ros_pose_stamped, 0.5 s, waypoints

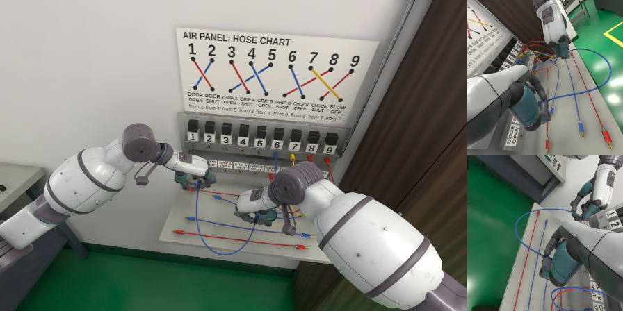R 667 2 132, 24 -12 -96, -10 98 -15, 0, tips 24 45 133, 27 72 136, 9 56 79. L 670 222 163, 21 1 -98, -61 78 -12, 0, tips 25 -45 133, 28 -72 136, 8 -56 79. Base. Camera 276 -102 708, 70 35 -63, 48 -88 4
right_pose: {position: {x: 0.6669, y: 0.0020, z: 0.1320}, orientation: {x: -0.058, y: 0.989, z: -0.068, w: 0.115}}
right_gripper: {position: 0.0000}
right_thumb: {thumb_x: 0.0242, thumb_y: 0.0445, thumb_z: 0.1330}
right_index: {index_x: 0.0274, index_y: 0.0716, index_z: 0.1355}
right_middle: {middle_x: 0.0089, middle_y: 0.0557, middle_z: 0.0785}
left_pose: {position: {x: 0.6701, y: 0.2218, z: 0.1633}, orientation: {x: -0.330, y: 0.938, z: -0.029, w: 0.102}}
left_gripper: {position: 0.0000}
left_thumb: {thumb_x: 0.0248, thumb_y: -0.0452, thumb_z: 0.1327}
left_index: {index_x: 0.0284, index_y: -0.0719, index_z: 0.1360}
left_middle: {middle_x: 0.0084, middle_y: -0.0561, middle_z: 0.0792}
base: {forward: 0.0000, left: 0.0000, turn_left: 0.000}

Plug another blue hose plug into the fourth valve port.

right_pose: {position: {x: 0.7216, y: 0.0520, z: 0.1354}, orientation: {x: -0.144, y: 0.980, z: -0.077, w: 0.115}}
right_thumb: {thumb_x: 0.0253, thumb_y: 0.0534, thumb_z: 0.1288}
right_index: {index_x: 0.0286, index_y: 0.0629, index_z: 0.1308}
right_middle: {middle_x: 0.0089, middle_y: 0.0557, middle_z: 0.0784}
left_pose: {position: {x: 0.6948, y: 0.2228, z: 0.1711}, orientation: {x: -0.263, y: 0.958, z: -0.040, w: 0.102}}
left_thumb: {thumb_x: 0.0257, thumb_y: -0.0533, thumb_z: 0.1289}
left_index: {index_x: 0.0291, index_y: -0.0627, index_z: 0.1307}
left_middle: {middle_x: 0.0084, middle_y: -0.0561, middle_z: 0.0786}
base: {forward: -0.0001, left: 0.0000, turn_left: 0.000}
